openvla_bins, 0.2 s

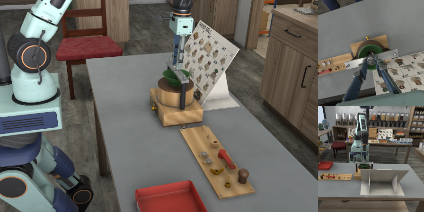R 72 -169 1325, -6 88 48, -27 -48 84, 27. Base. Camera 1521, 2 -87 -49

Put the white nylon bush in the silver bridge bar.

128 129 129 128 128 128 0 128 128 128
